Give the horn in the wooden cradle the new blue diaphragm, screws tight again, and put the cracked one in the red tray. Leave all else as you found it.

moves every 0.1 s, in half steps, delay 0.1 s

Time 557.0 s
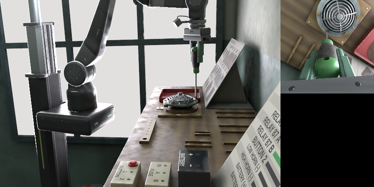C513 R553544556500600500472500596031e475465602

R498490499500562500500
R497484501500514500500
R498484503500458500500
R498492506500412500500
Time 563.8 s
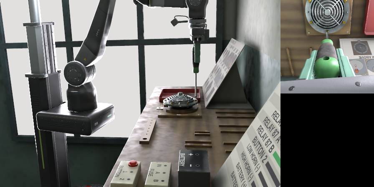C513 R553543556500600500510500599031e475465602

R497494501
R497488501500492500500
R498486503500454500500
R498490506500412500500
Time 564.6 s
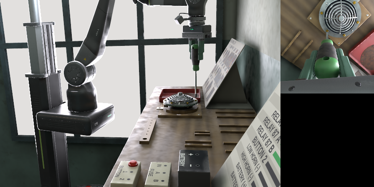C513 R553541557500600500424500565031e474464602

R493494503500392500500
R493496503500392500500
R494496501500392500500
R494496498500392500500
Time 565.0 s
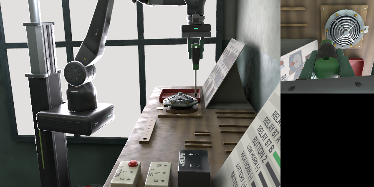C513 R552541558500600500401500487031e473464603

R494496498500392500500
R494496498499392502500
R497494498499392502500
R498494496500392500500
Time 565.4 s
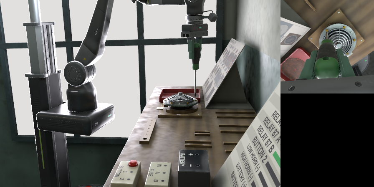C513 R552540557500600500443499418031e473464602

R499496497500392500500
R501496498500390500500
R503496499500390500500
R503496499500400500500
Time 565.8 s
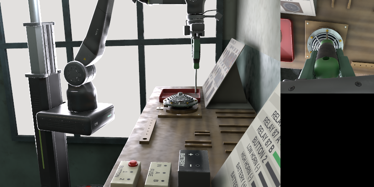C513 R552539557500600500523500403031e473464602

R500496500500438500500
hold
hold
hold
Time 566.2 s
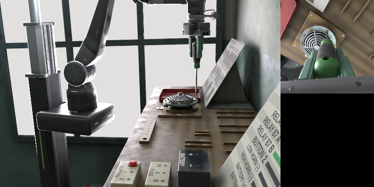C513 R552539556500600500548500412031e473464602

R497508501
R496516499500498500500
R494516501
R496512502
R497510501
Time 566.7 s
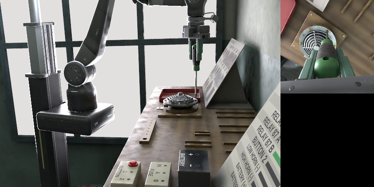C513 R552542556500600500549500413031e474464602

R497508501
hold
hold
hold
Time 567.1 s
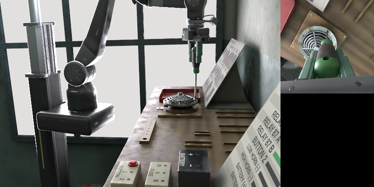C513 R552544556500600500549500413031e474464602

hold
hold
R497502501
hold
R499502502
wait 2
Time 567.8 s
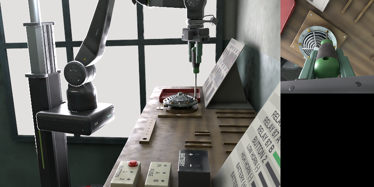C513 R552544556500600500549500413031e474464602

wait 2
R497500501
hold
R496500499
R494500498
R492500497
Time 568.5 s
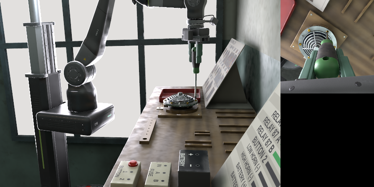C513 R552544556500600500549500413031e474464602

hold
R496500499499494502500
R497498501499490502500
R499498502499492502500
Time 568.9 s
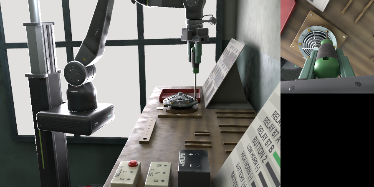C513 R551544556501600501552500414031e473464602

R501500503
R501500503
R502500501499502502500
R499500502500512500500
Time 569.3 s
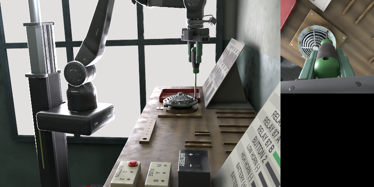C513 R552544556500600500553500416031e474464602

R494500501500522500500
R493500500498516499500
R494500498500506500500
R495500497
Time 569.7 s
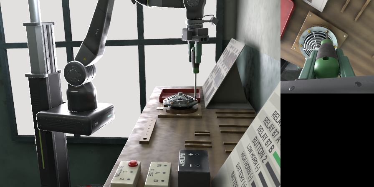C513 R551544556501600500544499410031e473464602

R494500498499498502500
R496502499499494502500
R500502500498490503500
R502504501498492503500
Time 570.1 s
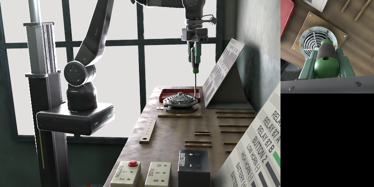C513 R551544556502600501546500411031e473464601

hold
hold
hold
hold
R499500502499512502500
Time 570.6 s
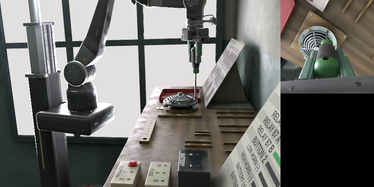C513 R551544556501600500549500413031e474464602

R499498502499522502500
R497498501500516500500
R493498500
R491498499
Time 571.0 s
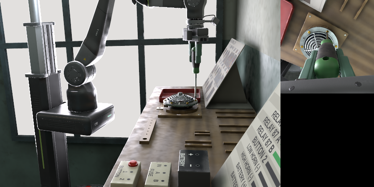C513 R552544556501600500539500408031e473464602

R494498498499498502500
R497498498498490503500
R500498500498484503500
R500498500499488502500
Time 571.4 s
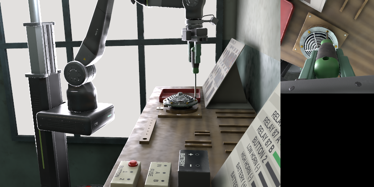C513 R551544556501600501543500410031e473464602

R502498501
R501498503
R501500503497498501500
R499498502500488500500
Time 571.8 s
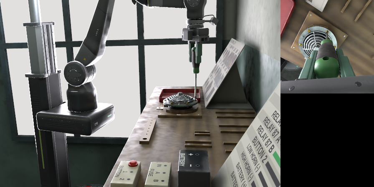C513 R552544556500600500547500412031e474464602

R497498498500478500500
R494498498501484498500
R494498498
R494498498499498502500
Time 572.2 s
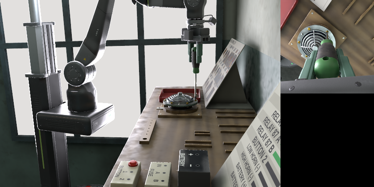C513 R551544556501600500556500417031e473464601

R496498499498502503500
R497500501498510503500
R499500502499516502500
R499502502499512502500
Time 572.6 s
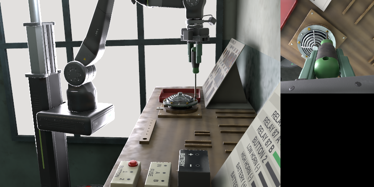C513 R551544556501600500552500415031e473464602

R497502501499506502500
hold
hold
hold
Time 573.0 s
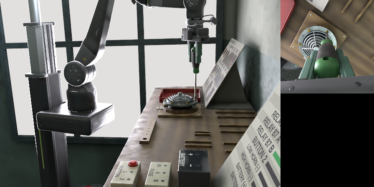C513 R551544556501600500549500413031e473464602

R499502502
R501504503499508502500
R502504504499546502500
R502504504500586500500
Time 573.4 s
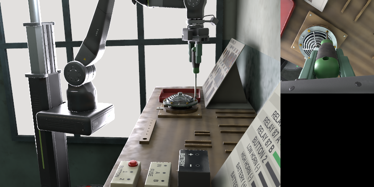C513 R552544556500600500535500406031e474464602

R501504503498604499500
R501504503499608497500
R500504500499608497500
R500504500498608499500
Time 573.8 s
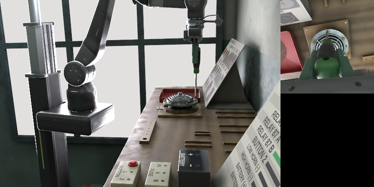C513 R552544557499600500456500410031e474464602

R500504500498608499500
R500504500498608499500
R498502499498608499500
R498504499498610499500
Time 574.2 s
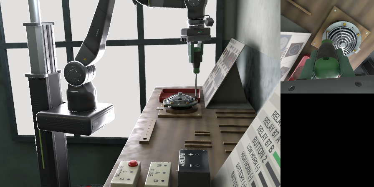C513 R553544557500600501404500471031e474464602

R498504499497610501500
R498504499497608501500
R498506499497608501500
R497506498499610502500
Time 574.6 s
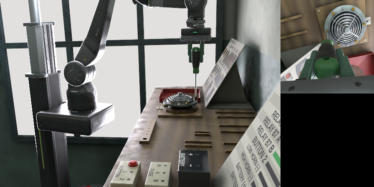C513 R553544557500600500414500550031e474464602

R497506498499610502500
R496508499499602502500
R496508499499564502500
R496508499499524502500
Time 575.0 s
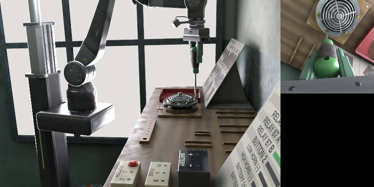C513 R553544556501600500463500593031e474464602

hold
hold
R498504503501490503500
R501500506501478503500
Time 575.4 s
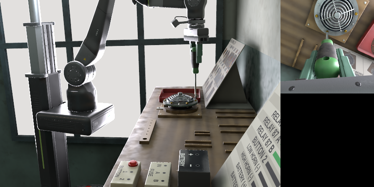C513 R553544556501600500462500593031e474464602

R501498506499486502500
R498496503500500500500
R496492502500500500500
R497490501500494500500
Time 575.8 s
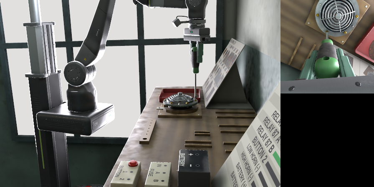C513 R553543557500600500457500590031e474464602

hold
hold
hold
R496482499501452498500
R493468500501406498500
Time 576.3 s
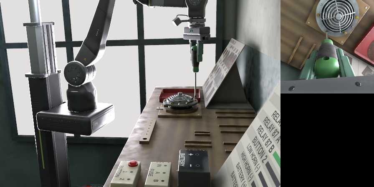C513 R553543557499600500450500587031e474464602

R490464498500392500500
R488470496499390502500
R483474496500390500500
R479474495500390500500
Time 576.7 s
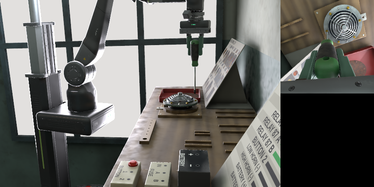C513 R551536556500600500402500521031e471463602

R476476493500390500500
R474480492500390500500
R473484493499390502500
R473486493499390502500
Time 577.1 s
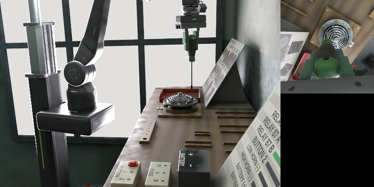C513 R546531554500600500419500441031e467461603

R471490492500390500500
R470490491500390500500
R470492491500390500500
R472498491499390502500
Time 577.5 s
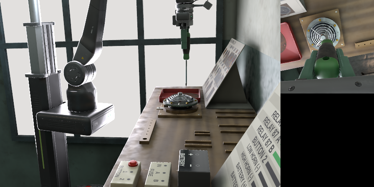C513 R540529553500600500491500400031e462459603

R472502491500390500500
R471504492500390500500
R473508493498390499500
R476510493498390499500
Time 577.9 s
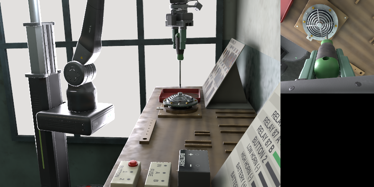C513 R534530550500600500568500427031e459458603

R477512494500390500500
R478516497500390500500
R481518499500388500500
R483518500500388500500
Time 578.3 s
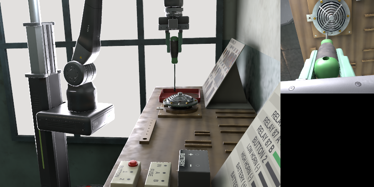C513 R529534549500600500600500503031e457457603

R484520501500390500500
R487522501498398499500
R493512500498438499500
R496502499500478500500
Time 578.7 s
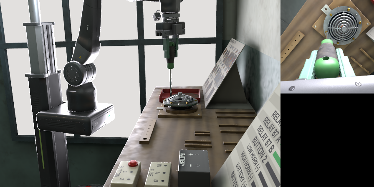C513 R527539549500600500569500572031e456457604

R497498501
hold
R499500502
R502510497
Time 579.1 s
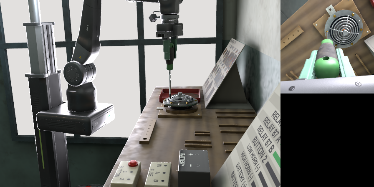C513 R527539549500600500566500575031e456457603

R507520490
R505522493
R501516498500508500500
R497508501500546500500
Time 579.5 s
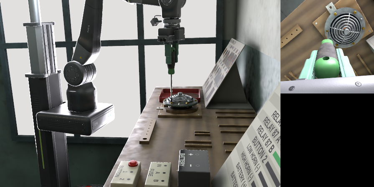C513 R528543547500600500568500573031e458458602

R497508501500586500500
R497508501500604500500
R497508501500608500500
R494508501500608500500
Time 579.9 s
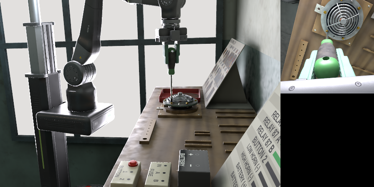C513 R527543547500600500600500510031e458458602

R494508501500608500500
R495508504500610500500
R495508504500610500500
R497508505500608500500
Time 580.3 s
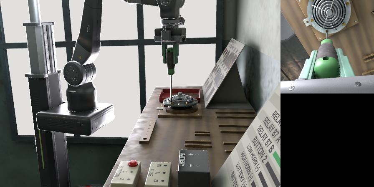C513 R526543547501600500574500433031e457457602

R497508505500608500500
R498508506500610500500
R498508506500610500500
R499508504500608500500
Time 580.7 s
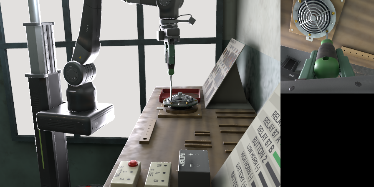C513 R526543548500600499501499400031e457457603

R499508504500608500500
R501508506500608500500
R501508506500608500500
R502508504501610498500
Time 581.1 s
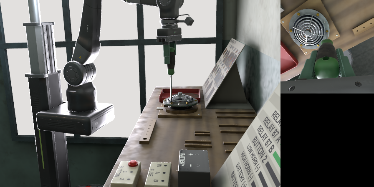C513 R527543549500600499427499431031e457457603

R502508504501610498500
R503508502501608498500
R503508502503608499500
R504508501503610499500
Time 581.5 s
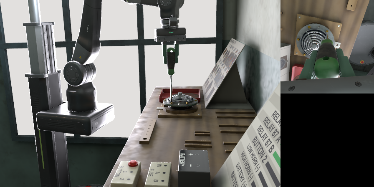C513 R527543549500600499400500507031e457457603

R504508501500610500500
R504508501500608500500
R503508499501608498500
R501508498501608498500
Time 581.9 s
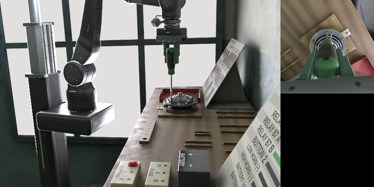C513 R528543548499600500438500579031e458457603

R499508497501608498500
R499508497501610498500
R499506497500602500500
R500500500500562500500
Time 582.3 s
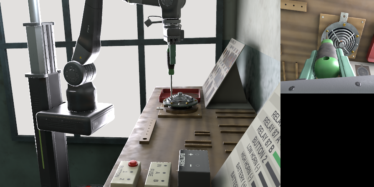C513 R528543548500600500514500599031e458458602

R499492502500514500500
R498490503500460500500
R497492505500414500500
R498496506500396500500
